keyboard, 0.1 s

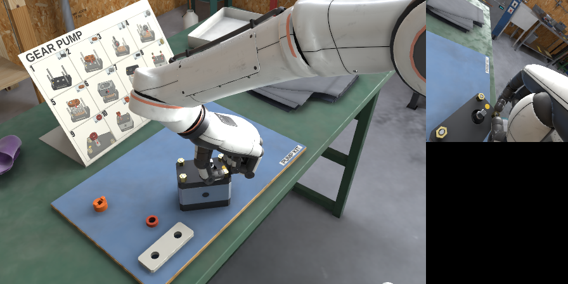R 25 609 613, 0 100 0, 90 0 44, 1, tips 21 50 155, 26 81 158, 9 64 89, -14 61 80, -31 59 72. Base. Camera 708, 0 64 77, 100 0 0

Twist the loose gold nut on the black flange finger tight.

> z3 thumb 1 -3 0 index 0 1 0
